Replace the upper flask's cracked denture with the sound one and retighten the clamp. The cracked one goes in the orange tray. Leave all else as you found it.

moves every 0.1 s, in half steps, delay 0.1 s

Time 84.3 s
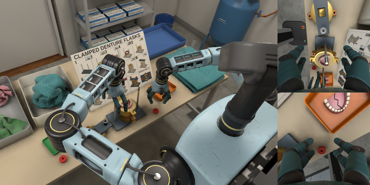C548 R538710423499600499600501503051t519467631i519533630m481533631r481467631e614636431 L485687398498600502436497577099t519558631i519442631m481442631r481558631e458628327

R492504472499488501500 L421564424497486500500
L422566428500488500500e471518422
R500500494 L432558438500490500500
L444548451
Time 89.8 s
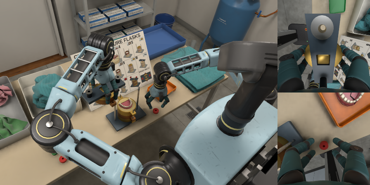C548 R536711418499600499599502512045t519469631i519531631m481531631r481469631e611637431 L479657393498600501436498577078t520546631i519452631m481452632r481546632e456616321

L583470562501506501500e560482576
L577510559501506501500e553504566
L567546552e544520557
L552578539503506500500e528532540
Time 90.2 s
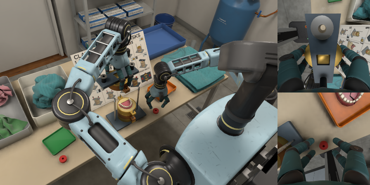C548 R536711418498600499599502512045t519469631i519531631m481531631r481469631e611637431 L492651404498600501439498579078t520546631i519452631m481452632r481546632e465612334

L539596526e515542527
L524600513e505546517
L514592506501502499500t498472497i501545492m501543492r501459492e501544510
L507572499e499532504
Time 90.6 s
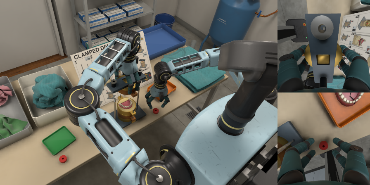C548 R536711419498600499599502512045t519469631i519531631m481531631r481469631e611637431 L500667411498600501441497581078t520546631i519452631m481453632r481546632e469619340

L503552497i501545492m501543492r501460492
L502532493i501545491m501543492r501460492
L500520492i501545491m501543492r501460492
Li501545491m501543492r501460492
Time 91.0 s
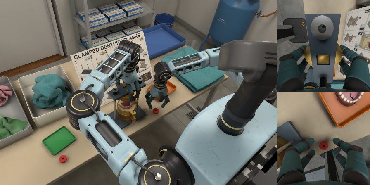C548 R536711419498600499599502512045t519469631i519531631m481531631r481469631e611637431 L500679411498600502441498581078t520546631i519452632m481453632r481546632e469623341

Li501545492m501543492r501460492
Li501545492m501543492r501460492
Li501545491m501543492r501460492
Li501545491m501543492r501460492
Li501545491m502543492r502460492
Li502545492m502543492r502460492
Li502545492m502543492r502460492
L500490494i502545491m502543492r502460492
Li502545491m502543492r502460492
Li502545491m502543492r502460492
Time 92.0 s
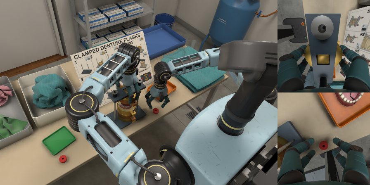C548 R536711418498600499599502512045t519469631i519531631m481531631r481469631e611637431 L500681411498600502441497581078t520546631i519452632m481453632r481546632e468624340

L500490494i502545492m502543492r502460492
Li502545492m502543492r502460492
Li502545491m502543492r502460492
Li502545491m502543492r502460492
Li502545491m502543492r502460492
L501490499500502500500i502545492m502543492r502460492
L501494499i502545492m502543492r502460492
L501496499i502545491m502543492r502460492
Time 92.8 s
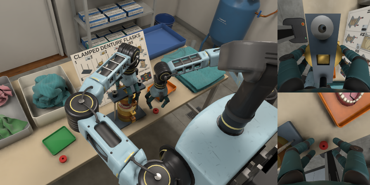C548 R536711418498600499599502512045t519469631i519531631m481531631r481469631e611637431 L500681411498600502442498581078t520546631i519452632m481453632r481546632e468624340

L501498496i502545491m502543492r502460492
L501498496i502545491m502543492r502460492
L501498496i502545492m502543492r502460492
Li502545492m502543492r502460492
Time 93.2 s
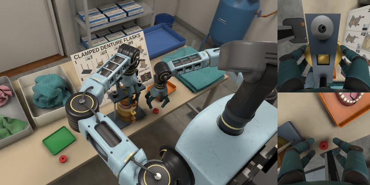C548 R536711419498600499599502512045t519469631i519531631m481531631r481469631e611637431 L500682411498600502442498582078t520546631i519452632m481453632r481546632e468625340

Li502545491m502543492r502460492
Li502545491m502543492r502460492
Li502545491m502543492r502460492
Li502545492m502543492r502460492
Li502545492m502543492r502460492
L501492496i502545491m502543492r502460492
L503498494501502501500i502545491m502543492r502460492
L503504494i502545491m502543492r502460492
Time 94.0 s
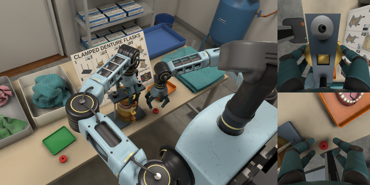C548 R536711418498600499599502512045t519469631i519531631m481531631r481469631e611637431 L500683411498600502442498582078t520546631i519452632m481453632r481546632e468625340

L503510494i502545491m502543492r502460492
L503514494500500500500i502545492m502543492r502460492
L500516494i502545492m503543492r503460492
L500518494i503545491m503543492r503460492
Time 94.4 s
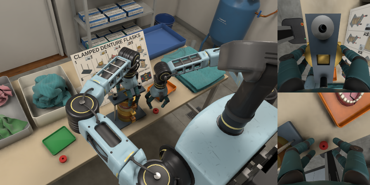C548 R536711419498600498599502512045t519469631i519531631m481531631r481469631e611637431 L500686411498600502443497582078t520546631i519452632m481453632r481546632e468626340

L500518497i503545491m503543492r503460492
L501520496i503545491m503543492r503460492
L501518496i503545491m503543492r503460492
L501518496i503545491m503543492r503460492
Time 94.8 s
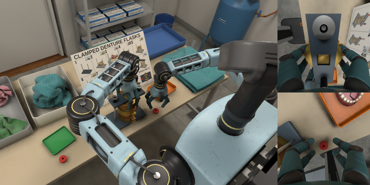C548 R536711418498600499599502512045t519469631i519531631m481531631r481469631e611637431 L500691411498600502443497582078t520546631i519452631m481453632r481546632e468629341

L500522497i503545491m503543492r503460492
L500528497i503545492m503543492r503460492
L499530496t499472497i500544492r500458492
L497532497
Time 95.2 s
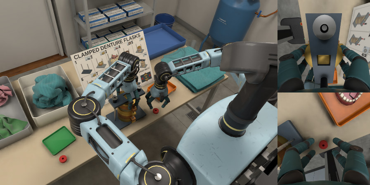C548 R537711418498600499599502512045t519469631i519531631m481531631r481469631e611637431 L501691411498600502443497582078t520546631i519452631m481453632r481546632e469629341

hold
hold
L499518496
L499506496
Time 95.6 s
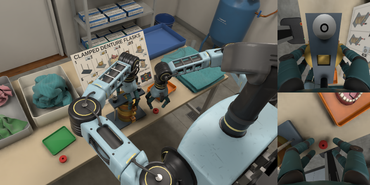C548 R537711418498600499599502512045t519469631i519531631m481531631r481469631e611637431 L501691411498600502443497582078t520546631i519452631m481453632r481546632e469630341

L499496496
L499486496
L499482496
L499480496
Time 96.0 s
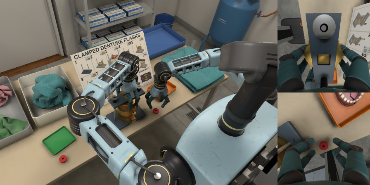C548 R536711419498600498599502512045t519469631i519531631m481531631r481469631e611637431 L500691411498600502443497582078t520546631i519452631m481453632r481546632e468629341

L500478497500502500500
hold
hold
L500488497
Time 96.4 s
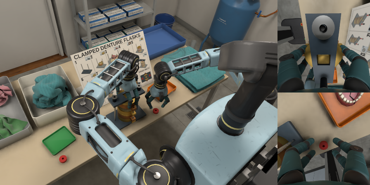C548 R537711418498600499599502512045t519469631i519531631m481531631r481469631e611637431 L500689411498600502443498582078t520546631i519452631m481453632r481546632e468628341

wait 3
L501492496
L503494497
L503498497
L504502496
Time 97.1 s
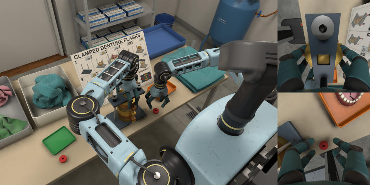C548 R536711418498600499599502512045t519469631i519531631m481531631r481469631e611637431 L500690411498600502443498582078t520546631i519452631m481453632r481545632e468628341

L503504494
L501506496
L501504496
L501506496
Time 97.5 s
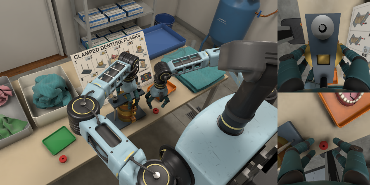C548 R536711419498600499599502512045t519469631i519531631m481531631r481469631e611637431 L500692411498600502443498582078t520546631i519452631m481453632r481546632e468629341

L501504496
L501506496
L501504496
L501504496
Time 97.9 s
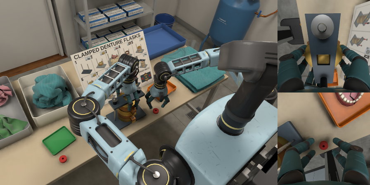C548 R536711419498600499599502512045t519469631i519531631m481531631r481469631e611637431 L500694411498600502443498582078t520546631i519452631m481453632r481546632e469631341

L503502494
L502500493
hold
hold
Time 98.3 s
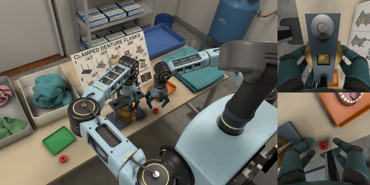C548 R536711419498600499599502512045t519469631i519531631m481531631r481469631e611637431 L500696411498600502444498582078t520546631i519452631m481453632r481546632e469631341

hold
L501500496t499484500i500525499m500524499r500476499
L501498496t500499500i500502500m500502500r500498500
L500498497500500500500t500502500i500498500m500498500r500502500
L500496497t500503500i500496500m500496500r500503500
L500484497t500509500i500491500m500491500r500508500
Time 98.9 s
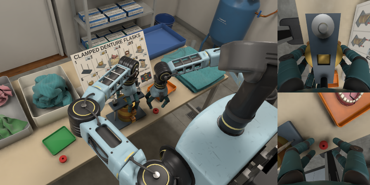C548 R537711418498600499599502512045t519469631i519531631m481531631r481469631e611637431 L501696411498600502444497582082t520549631i519450631m481452632r481548632e469632341

L500470497t499511500i500489500m500489500r500511500
L501444496t499508500i500494500m500493500
L500424492t499502500i500499499m500498499r500504499
L489424480499496501500
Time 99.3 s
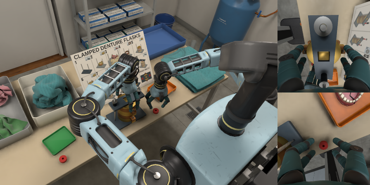C548 R537711418498600499599502512045t519469631i519531631m481531631r481469631e611637431 L501692411498600502443498582103t519559631i519441631m481442632r481557632e468630341

L471442467499488501500i500501500
L444472445500472500500
L422500428500456500500
L412520412500440500500
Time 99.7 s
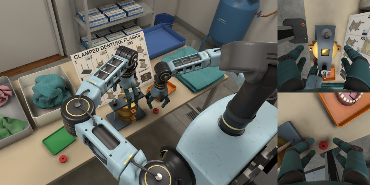C548 R537711418498600498599502512045t519469631i519531631m481531631r481469631e611637431 L497682407498600502438497579100t519558631i519442631m481443631r481558631e464625336

L409534407499428499500
L410542404499416499500
L407548404497408500500
L408550402497402500500
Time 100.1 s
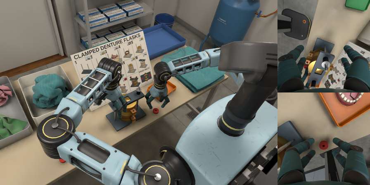C548 R536711418498600499599502512045t519469631i519531631m481531631r481469631e611637431 L481686392497600502413497549100t519558631i519442631m481443631r481558631e454627319

L410550401497400500500e470512395
L410550404499400499500
L408552408500404500500
L408552408500408500500
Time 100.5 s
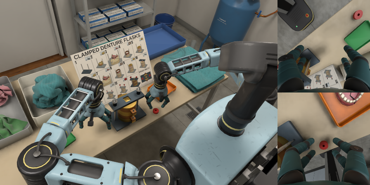C548 R536711418498600499599502512045t519469631i519531631m481531631r481469631e611637431 L465695376497600500400497493100t519558631i519442631m481443631r481558631e448630301

L407552407499414501500
L414550405497422500500
L419550408499434501500
L430546420499450501500
